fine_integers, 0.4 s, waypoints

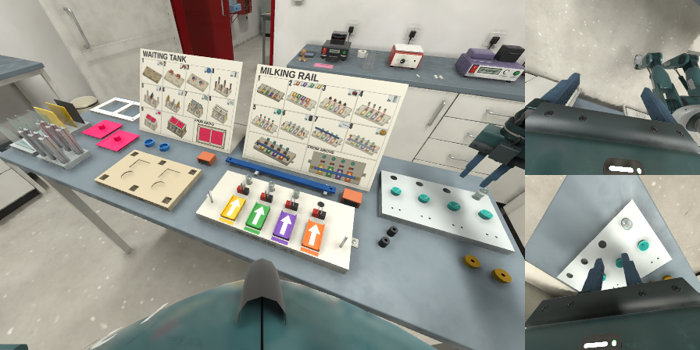R 468 -541 101, 0 1 -100, -79 -62 0, 32. L 217 472 206, 0 0 -100, -19 -98 0, 110. Base. Head 0 45. Camera 110 0 472, 70 0 -71, 0 -100 0
46817,-54091,10128,-28192,13694,107,3237,21722,47152,20558,-31249,3024,56,11000,0,0,0,-16,7914

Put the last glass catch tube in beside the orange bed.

46934,-59943,8022,-28227,13712,47,3237,21726,47148,20570,-31247,3023,63,11000,-4,-4,0,-16,7912
